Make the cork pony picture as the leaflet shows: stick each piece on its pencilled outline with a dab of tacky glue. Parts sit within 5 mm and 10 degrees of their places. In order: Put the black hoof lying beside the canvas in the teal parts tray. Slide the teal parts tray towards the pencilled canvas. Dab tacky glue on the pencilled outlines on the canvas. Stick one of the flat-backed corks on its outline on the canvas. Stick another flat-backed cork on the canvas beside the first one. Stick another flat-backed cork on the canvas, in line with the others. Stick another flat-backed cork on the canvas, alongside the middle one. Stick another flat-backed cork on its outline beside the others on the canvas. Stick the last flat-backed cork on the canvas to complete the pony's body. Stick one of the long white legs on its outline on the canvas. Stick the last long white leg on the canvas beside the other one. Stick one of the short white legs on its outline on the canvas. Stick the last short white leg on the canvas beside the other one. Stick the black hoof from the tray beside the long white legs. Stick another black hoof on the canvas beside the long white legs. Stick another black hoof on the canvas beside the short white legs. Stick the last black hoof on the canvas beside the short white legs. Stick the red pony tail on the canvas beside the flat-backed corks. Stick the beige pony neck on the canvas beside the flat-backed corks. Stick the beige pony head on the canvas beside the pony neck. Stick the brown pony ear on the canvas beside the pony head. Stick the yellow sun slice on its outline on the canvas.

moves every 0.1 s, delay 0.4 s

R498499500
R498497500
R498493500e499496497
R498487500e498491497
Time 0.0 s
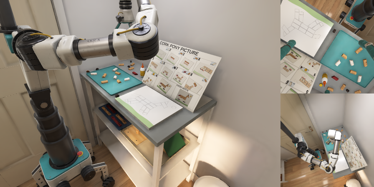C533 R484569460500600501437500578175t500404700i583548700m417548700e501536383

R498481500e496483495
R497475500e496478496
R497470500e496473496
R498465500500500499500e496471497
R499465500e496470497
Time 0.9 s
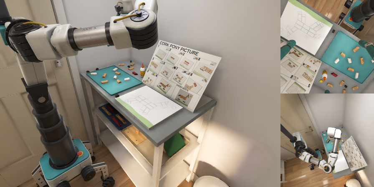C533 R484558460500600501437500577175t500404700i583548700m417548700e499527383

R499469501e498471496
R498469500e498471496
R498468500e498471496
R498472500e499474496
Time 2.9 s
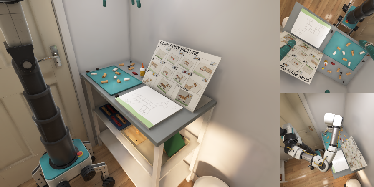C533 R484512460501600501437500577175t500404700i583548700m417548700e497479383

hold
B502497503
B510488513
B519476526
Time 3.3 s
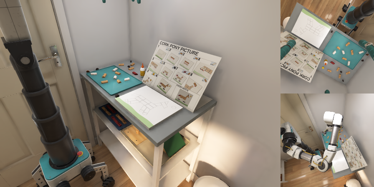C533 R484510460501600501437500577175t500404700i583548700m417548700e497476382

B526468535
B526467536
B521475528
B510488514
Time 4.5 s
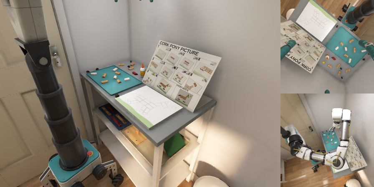C533 R496509472501600500428500570175t500404700i583548700m417548700e519476397

hold
hold
hold
hold
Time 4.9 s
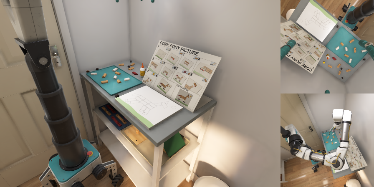C533 R498510470500600501428500570175t500404700i583548700m417548700e519476394

hold
R498499500
R496501500500498501500
R492504501501496503500
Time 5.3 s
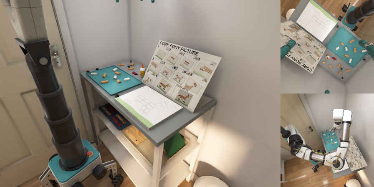C533 R497510470500600501428500570175t500404700i583548700m417548700e519476395

R487508502501493506500
R482511504502489509500e502510491
R476515505503486513500e502512489
R470517506505483516500e502515487
R463519506507480519500e502519486
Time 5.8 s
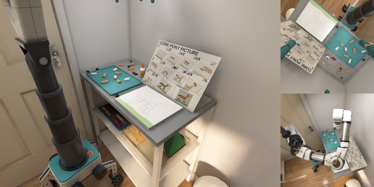C533 R497510470499600501427499569175t500404700i583548700m417548700e519477395

R458519507509478522500e502521485
R453518507511477526500e502524485
R448515508514477529500e501526484
R446511508517479532500e500529482
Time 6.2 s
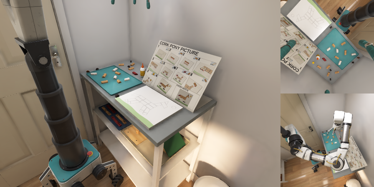C533 R490515472487599503419488558175t500404700i583548700m417548700e520480393

R445505510521481534500e499530477
R447498512524484536500e498531475
R451492515527488537500e496534474
R459488519529494537500e495533472
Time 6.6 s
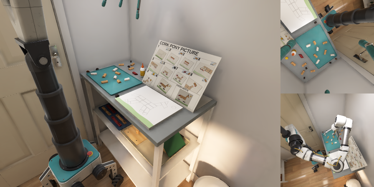C533 R475521474461592507415461534175t500404700i583548700m417548700e520486390

R470485525530501537500e493534470
R483486530530509536500e491533467
R499489536529518533500e490530467
R515498541526526529500e488529464
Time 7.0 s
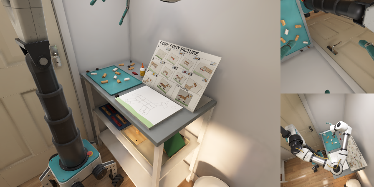C533 R456520479428568515432427505175t500404700i583548700m417548700e520495384

R532512546521534524500e487527465
R545529548514539518500e487524467
R554547549506543512500e487523472
R556561547497542506500e489521480
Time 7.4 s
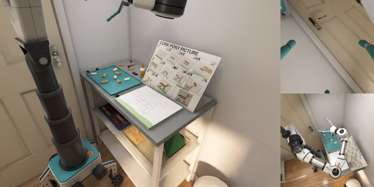C533 R447513489410527534465409480175t500404700i583548700m417548700e518505376

R551570544489539501500e492518490
R542572541483534498500e495516500
R530568538479529496500e498515511
R518561536476523495500
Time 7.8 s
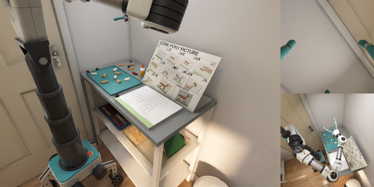C533 R461518506427498568477407473175t500404700i583548700m417548700e514513367

R506553534475518495500e502513529
R497546530474514494500e503510535
R489542524473510494500e503508537
R482540516471507493500e503505540
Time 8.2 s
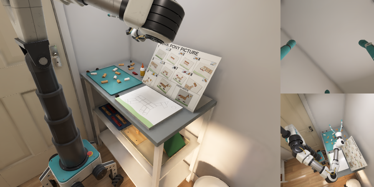C533 R478540521458509591471404496175t500404700i583548700m417548700e512519366

R476538507470504492500e502504541
R471536499470500491500e501502541
R468534490470497491500e500501540
R467531483470495490500e500499539
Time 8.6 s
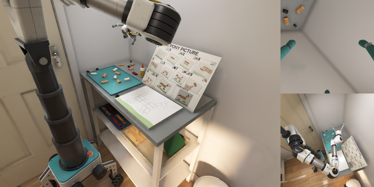C533 R480560531476539589467410530175t500404700i583548700m417548700e513524380

R466526477471493490500e499498538
R468522472472491490500e498497536
R470517468473489489500e497497534
R473513465474488489500e497496532
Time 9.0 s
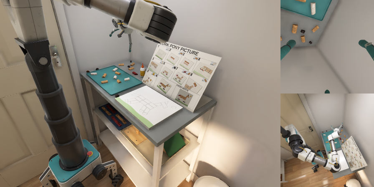C533 R473572530481563575461425553175t500404700i583548700m417548700e513525390

R476508464476488489500e496495531
R480504465477488490500e496495528
R482501466479488490500e496495526
R486498468481488491500e496495524
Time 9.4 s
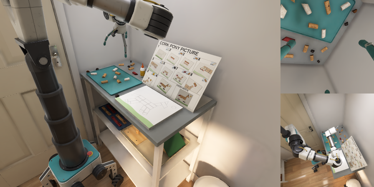C533 R463582519484586548447451570175t500404700i583548700m417548700e512525405

R489497471483488491500e496496521
R491496474485489492500e496496518
R493495478487490493500e497496515
R495494482490492494500e497497512
